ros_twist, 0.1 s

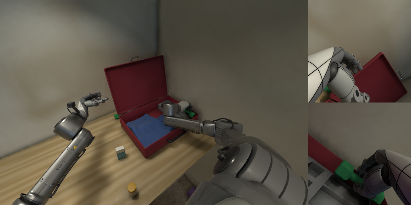R 533 -735 904, -4 -48 -87, -1 -87 48, 14, tips 17 42 133, 25 73 135, 7 73 135, -11 72 131. L 743 -235 1146, 11 -99 -2, -99 -11 11, 59, tips 12 -13 134, 25 -88 135, 6 -89 136, -11 -89 131. Base. Head -41 36. Camera 123 -62 1525, 61 -54 -59, -66 -75 0

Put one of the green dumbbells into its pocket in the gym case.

right_twist: {linear: {x: 0.002, y: 0.002, z: -0.029}, angular: {x: 0.01, y: 0.04, z: 0.02}}
right_gripper: {position: 0.000}
right_thumb: {thumb_x: 0.000, thumb_y: 0.000, thumb_z: 0.000}
right_index: {index_x: 0.000, index_y: 0.000, index_z: 0.000}
right_middle: {middle_x: 0.000, middle_y: 0.000, middle_z: 0.000}
right_ring: {ring_x: 0.000, ring_y: 0.000, ring_z: 0.000}
left_twist: {linear: {x: 0.000, y: 0.000, z: 0.000}, angular: {x: 0.00, y: 0.00, z: 0.00}}
left_gripper: {position: 0.059}
left_thumb: {thumb_x: 0.000, thumb_y: 0.000, thumb_z: 0.000}
left_index: {index_x: 0.000, index_y: 0.000, index_z: 0.000}
left_middle: {middle_x: 0.000, middle_y: 0.000, middle_z: 0.000}
left_ring: {ring_x: 0.000, ring_y: 0.000, ring_z: 0.000}
cmd_vel: {linear: {x: 0.000, y: 0.000}, angular: {z: 0.00}}
head: {pan: 0.00, tilt: 0.00}
